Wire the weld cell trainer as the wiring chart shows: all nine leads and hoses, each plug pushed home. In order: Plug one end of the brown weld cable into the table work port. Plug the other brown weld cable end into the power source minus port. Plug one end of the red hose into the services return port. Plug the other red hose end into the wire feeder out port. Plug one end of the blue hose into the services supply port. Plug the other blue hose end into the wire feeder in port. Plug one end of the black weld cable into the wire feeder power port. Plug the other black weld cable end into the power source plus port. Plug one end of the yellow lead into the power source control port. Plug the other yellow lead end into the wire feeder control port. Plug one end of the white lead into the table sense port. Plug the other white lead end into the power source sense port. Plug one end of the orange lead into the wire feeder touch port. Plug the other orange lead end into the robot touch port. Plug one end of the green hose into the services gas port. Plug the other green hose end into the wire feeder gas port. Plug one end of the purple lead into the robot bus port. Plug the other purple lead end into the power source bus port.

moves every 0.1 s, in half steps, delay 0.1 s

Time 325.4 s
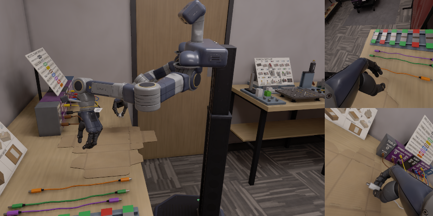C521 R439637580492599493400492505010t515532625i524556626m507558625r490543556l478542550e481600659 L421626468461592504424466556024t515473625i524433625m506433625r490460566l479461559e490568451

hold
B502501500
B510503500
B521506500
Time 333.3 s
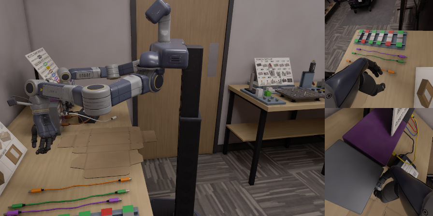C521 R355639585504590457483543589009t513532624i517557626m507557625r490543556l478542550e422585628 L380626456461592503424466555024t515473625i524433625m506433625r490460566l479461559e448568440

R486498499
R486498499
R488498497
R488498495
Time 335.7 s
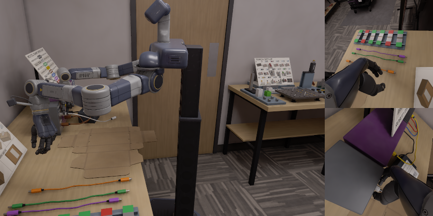C521 R355639585503590457483543589025t514526625i529567625m507566625r490541559l478541553e422585628 L379626456461592503424466555024t515473625i524433625m506433625r490460566l479461559e448568439

Rr500500502l500500502
Rr500500502l500500502
R504496504
R503486508r500500502
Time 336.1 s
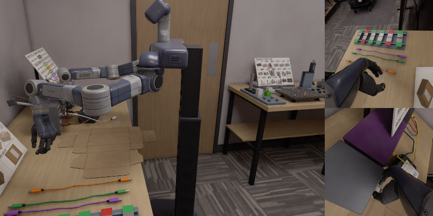C521 R355639585503590457483543589024t514527625i524566625m507566625r490541563l478540557e422585628 L380626456461592503424466555024t515473625i524433625m506433625r490460566l479461559e448568439

R505476512r500500502l500500502e499482510
R519466516502498504500e504486524
R539460518503498508500r500499501e512494541
R565460516505496512500
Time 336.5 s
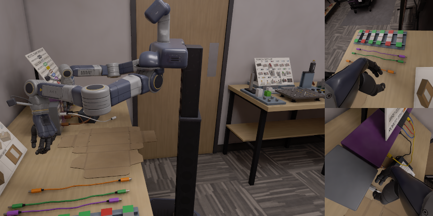C521 R357633587502591458481541589024t514527625i524566625m507566625r490541566l478540559e423583632 L379626456461592503424466555024t515473625i524433625m506433625r490460566l479461559e448568439

R583464512505494516500l501499501
R579474509503494516500
R562482506503496512500
R538490501501498506500e512502519
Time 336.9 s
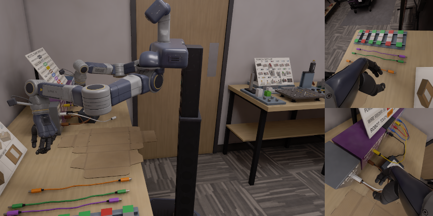C521 R373626590492592461473536589024t514527625i524566625m507566625r490540566l479539560e430586645 L380626456461592503424466555024t515473625i524433625m506433625r490460566l479461559e448568439

R520494500502498502500
hold
R504498502500500500500
R504498502
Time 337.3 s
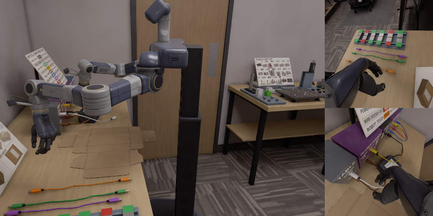C521 R376625590490592462471534590024t514527625i524566625m507566625r490540566l479539560e432586648 L379626456461592503424466555024t515473625i524433625m506433625r490460566l479461559e448568440

hold
hold
hold
R502500500
B498493497
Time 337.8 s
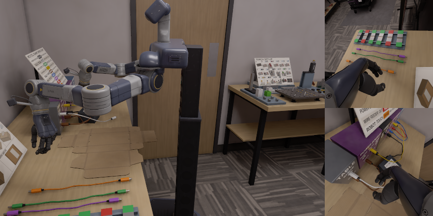C521 R377625590490592462472534590024t514527625i524566625m507566625r490540566l479539560e432586648 L380626456461592503424466555024t515473625i524433625m506433625r490460566l479461559e448568440

B495481492
B492467487
B489456483
B486448479
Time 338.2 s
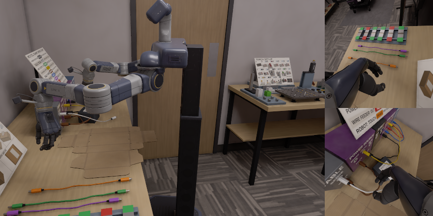C521 R380625603489592463474534591024t514527625i524566625m507566625r490540566l479539560e436586658 L380627469461592505426465557024t515473625i524433625m506433625r490460566l479461559e448568448

B485444477
B485446478
B487452481
B489461484
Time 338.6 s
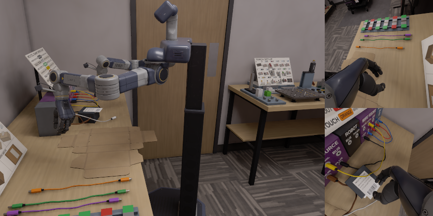C521 R392626637487592463480535592024t514527625i524566625m507566625r490540566l479539560e451586685 L382625504461592507430466562024t515473625i524433625m506433625r490460566l479461559e448568476

B493472489
B497486494
B501492496
B506484491
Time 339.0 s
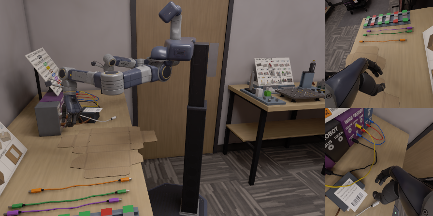C521 R398625651486592463483535592024t514527625i524566625m507566625r490540566l479539560e459586700 L384625518461592508432466564024t515473625i524433625m506433625r490460566l479461559e450568491

B511469484
B514457478
B516449474
B517447473
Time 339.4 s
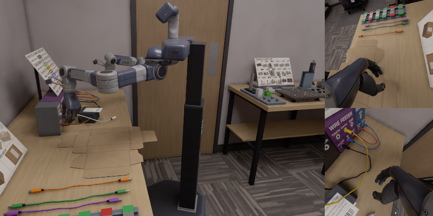C521 R398625671484592465488534593024t514527625i524566625m507566625r490540566l479539560e462586715 L377626539462592511435465568024t515473625i524433625m506433625r490460566l479461559e443568507

B515451475
B512460480
B509473486
B505488493
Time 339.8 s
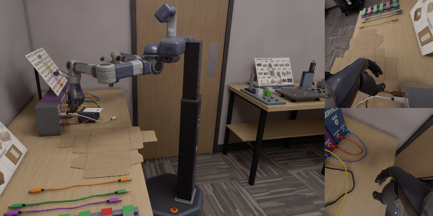C521 R401626702481592465494535594024t514527625i524566625m507566625r490540566l479539560e468586742 L371626572463592512440466572024t515473625i524433625m506433625r490460566l479461559e434568536

hold
hold
hold
hold
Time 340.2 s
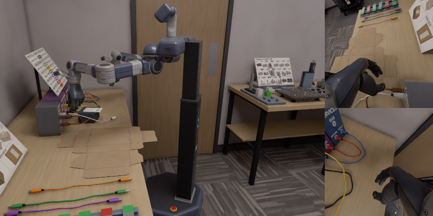C521 R401625703481592466495534594024t514527625i524566625m507566625r490540566l479539560e469586746 L370626573463592513440465572024t515473625i524433625m506433625r490460566l479461559e432568540

hold
hold
hold
hold
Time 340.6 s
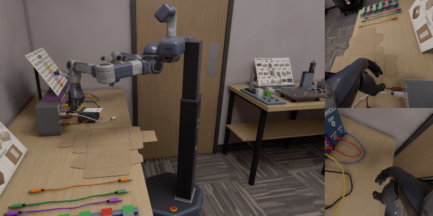C521 R401626704481592465495534594024t514527625i524566625m507566625r490540566l479539560e469586746 L370626574463592513440466573024t515473625i524433625m506433625r490460566l479461559e432568540

L512502510498518498500
L520504525495536497500
L529508538495554495500
L536510547493568493500e500490500
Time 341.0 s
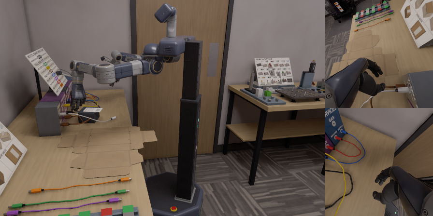C521 R401625703481592466495534594024t514527625i524566625m507566625r490540566l479539560e469586746 L373627577467593518454468583024t515473625i524433625m506433625r490460566l479461559e433568540

L541512554489576494500e500484500
L542512556487580494500e496486503
L542512558487582496500e496490503
L542512558488582498500e495486507
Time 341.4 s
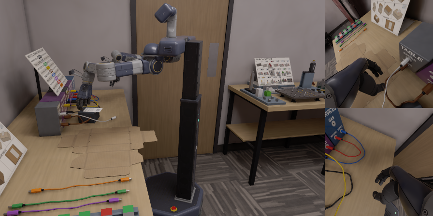C521 R401625704481592465495534594024t514527625i524566625m507566625r490540566l479539560e469586746 L382630589485596524508477597024t515473625i524433625m506433625r490460566l479461559e433565539

R502500502 L544514559488580500500e496486503
L544514559488580502500e493488509
L544512559488582504500e495488507
L544512559489582506500e495488507
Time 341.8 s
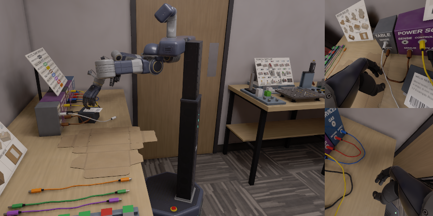C521 R401625704481592465495534594024t514527625i524566625m507566625r490540566l479539560e469586746 L392633602498598519564486575024t515473625i524433625m506433625r490460566l479461559e432562540

L546514559491580508500e495490509
L546514559491580510500e496490503
L544518558494578511500e497494505
L543524554496576511500
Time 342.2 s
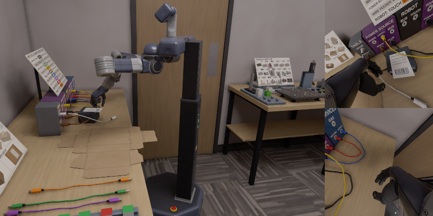C521 R401625704481592465495534594024t514527625i524566625m507566625r490540566l479539560e469586746 L401637615502599511597496524024t515473625i524433625m506433625r490460566l479461559e431560541

L541536550498570511500
L536548545497562509500
L531556539499554508500e491532508
Re498498498 L526558532501546508500e495534505
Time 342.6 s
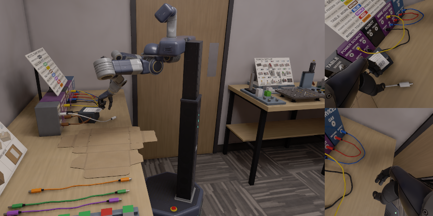C521 R401625704481592465495534594024t514527625i524566625m507566625r490540566l479539560e469586746 L409646626499600508596503473024t515473625i524433625m506433625r490460566l479461559e430563542

L522548523501534506500e498534502
L517532515503522504500e499522504
L510518509502512502500e499512504
L505510505500506500500e498506500
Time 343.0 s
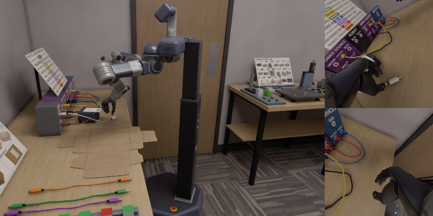C521 R401625704481592465495534594024t514527625i524566625m507566625r490540566l479539560e469586746 L413655630497600509587507451024t515473625i524433625m506433625r490460566l479461559e430569543

L502504502500502500500
hold
hold
hold
L508506509
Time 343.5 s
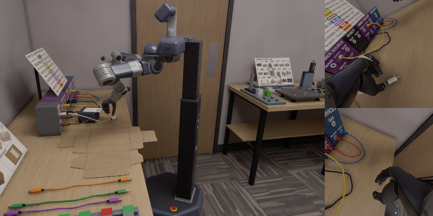C521 R401625704481592465495534594024t514527625i524566625m507566625r490540566l479539560e469586746 L414656631498600510586507450024t515473625i524433625m506433625r490460566l479461559e430570543

L515516516500502502500
L517524517
L517528515
L512530510
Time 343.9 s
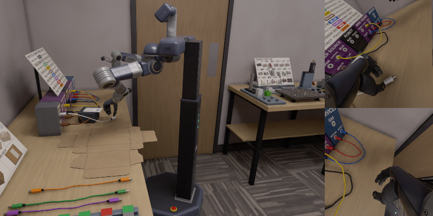C521 R401625704481592465495534594024t514527625i524566625m507566625r490540566l479539560e469586746 L416659634497599510586507449024t515473625i524433625m506433625r490460566l479461559e429576545

L505530503
L502526502e499520508
L502518500e497510507
L504508499
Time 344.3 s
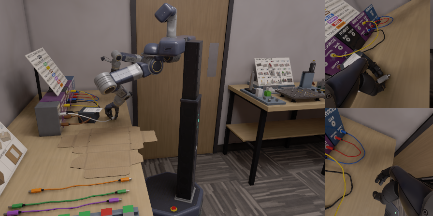C521 R401625704481592466495534594024t514527625i524566625m507566625r490540566l479539560e469586746 L417666635497599510586508449024t515473625i524433625m506433625r490460566l479461559e429583546

hold
L500506500t500495500i500504500m500505500
hold
Li500504500m500505500
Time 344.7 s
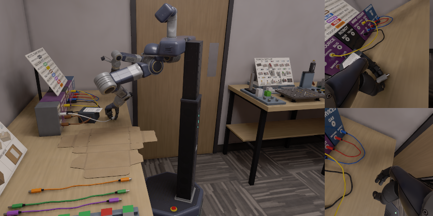C521 R401625704481592465495534594024t514527625i524566625m507566625r490540566l479539560e469586746 L417666635497599510586507449022t514471625i524434625m506434625r490460566l479461559e429582547

Lt501494500i500504501m500505500
Lt501493500i500504501m500505500
Lt501492499i500505500m500506500
Lt501496499i500507500m500501500
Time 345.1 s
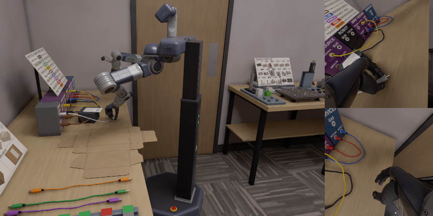C521 R401625704481592465495534594024t514527625i524566625m507566625r490540566l479539560e469586746 L417666635498599510586507449015t514470626i524440626m506441626r490460566l479461559e429582547

Lt501491498i500503499m500502499
Lt502483496i499506498m500506497r500500498l500500499
Lt503476492i498508496m499509495r500500497l500500497
Lt503474491i498509496m499510495r500500497
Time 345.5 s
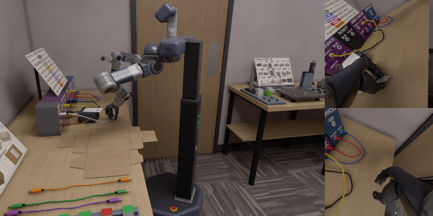C521 R401625704481592465495534594024t514527625i524566625m507566625r490540566l479539560e469586746 L417666635498600510586507449012t514469626i524443626m506442626r490460566l479461559e429582547

Lt503474491i498510496m499511495r500500497l501500498
L498506498r500500497l501499498
Lr500500497l501499498
Lr500500497l500500498
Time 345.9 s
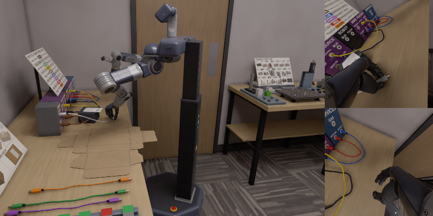C521 R401625704481592465495534594024t514527625i524566625m507566625r490540566l479539560e469586746 L417666635498599510586507449010t514468625i524443625m506443625r490460562l479460556e429582547

Lr500500497l500500498
hold
L497500496r500499498l500499498
L497488494
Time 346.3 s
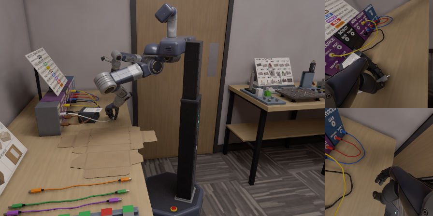C521 R401625704481592465495534594024t514527625i524566625m507566625r490540566l479539560e469586746 L417666635498599510586507449010t514468625i524442626m506443625r490460558l479460553e429582547

L495470493500494500500
L492454491498484498500r499499499l500499499
L490448489497470496500e489476506
L484446489497454492500e483484519
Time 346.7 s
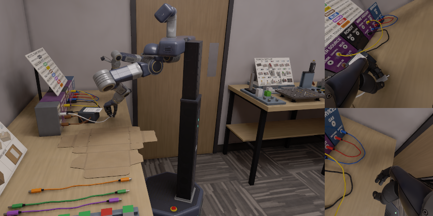C521 R401625704481592466495534594024t514527625i524566625m507566625r490540566l479539560e469586746 L415659633498600509590506457010t514468625i524442626m506442626r490459557l478458551e429579546

L478446488496440488500r500498499e480498528
L476448488497428484500e478510538
L475448486499420482500e478516540
L475446484501420482500e482516537
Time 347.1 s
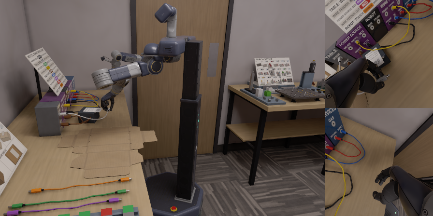C521 R401625704481592465495534594024t514527625i524566625m507566625r490540566l479539560e469586746 L410648630504600507600496504010t514468625i524442626m506442626r490457556l478458551e425578550

L475448482503420483500e485516533
L472452480506418485500e487510529
L468460477508418485500e485476519
L461470474510420486500e484438513
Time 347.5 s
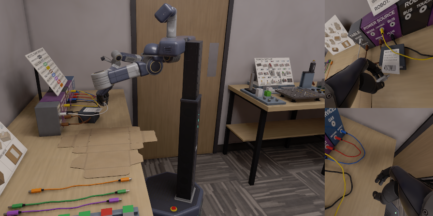C521 R401625704481592465495534594024t514527625i524566625m507566625r490540566l479539560e469586746 L404637626510598516578482560010t514468625i524442626m506442626r490457556l478458551e422580557

L452480469512420488500e492446501
L445490465515420491500e503484491
L443498461517422493500e508514488
L443504461517424495500e510528488
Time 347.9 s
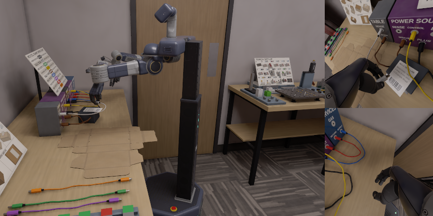C521 R401626704481592465495534594024t514527625i524566625m507566625r490540566l479539560e469586746 L393633620504595531528470591010t514468625i524442626m506442626r490457556l478458551e421572556

L448510466514432498500e507528495
L453518471512442500500e506522497
L464520480509458503500
L478518489505474503500
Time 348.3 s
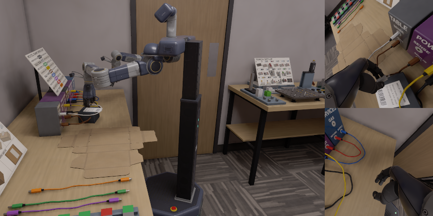C521 R401625704481592465495534594024t514527625i524566625m507566625r490540566l479539560e469586746 L380636613489591539482460590010t514468625i524442626m506442626r490457556l478458551e423577554

L487512496502488502500
L494506499502494502500
hold
L502500500
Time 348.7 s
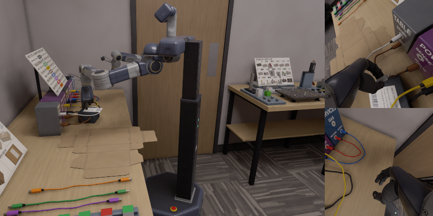C521 R401625704481592465495534594024t514527625i524566625m507566625r490540566l479539560e469586746 L377639612484590540474457587010t514468625i524442626m506442626r490457556l478458551e423580554

hold
hold
L502498500
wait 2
L483498493501500496500
L459498487501502494500
L440500482503502491500
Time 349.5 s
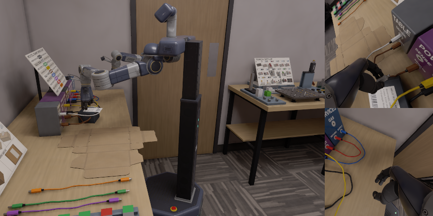C521 R401625704481592465495534594024t514527625i524566625m507566625r490540566l479539560e469586746 L376639612485590540474457587010t514468625i524442626m506442626r490457556l478458551e423580555

L432500479504502489500
L438498482502502489500
L453498486501502494500
L476496492e491490520
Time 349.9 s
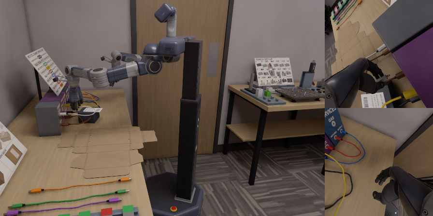C521 R401626704481592466495534594024t514527625i524566625m507566625r490540566l479539560e469586746 L362639608493590542472458586010t514468625i524442626m506442626r490457556l478458551e419578562

Le493492509
L504498499
hold
L500500500
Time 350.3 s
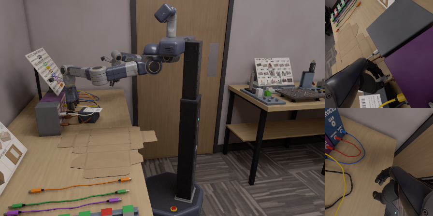C521 R401625704481592466495534594024t514527625i524566625m507566625r490540566l479539560e469586746 L358639607494590542472458586010t514468625i524442626m506442626r490457556l478458551e418576564

L492498499
L483498497500500502500
L481498495
L481498497499500504500
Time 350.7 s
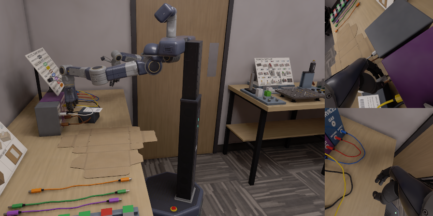C521 R401625704481592465495534594024t514527625i524566625m507566625r490540566l479539560e469586746 L356639606494590542472458586010t514468625i524442626m506442626r490457556l478458551e417576566

L486498498
L491498497
L493498497
L496498499t504475491i497512495
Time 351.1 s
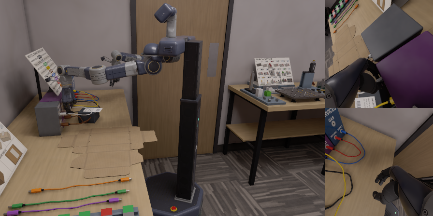C521 R401625704481592465495534594024t514527625i524566625m507566625r490540566l479539560e469586746 L352639605492590542473458586010t514468625i524442626m506442626r490457556l478458551e416576568

hold
hold
hold
L496498501t506467486i498515494m500515492
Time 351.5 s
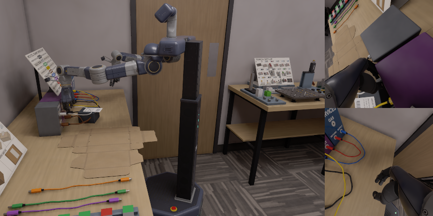C521 R401625704481592465495534594024t514527625i524566625m507566625r490540566l479539560e469586746 L352639605492590542473458586010t514468625i523442625m506443626r490457556l478458551e416576569

L492498501t506464484i498517493m499517491
L490496500i497517493
L486496498m500517491
L486500498i496518493m505517491
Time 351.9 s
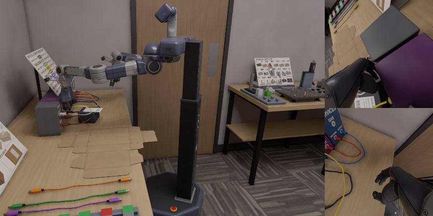C521 R402625704481592465495534594024t514527625i524566625m507566625r490540566l479539560e469586746 L351639606493590542473458586009t513468625i524442626m500444625r490457556l478458551e415576571

L486504498t508463483m505516491
L485504496
L483500495
L483498493
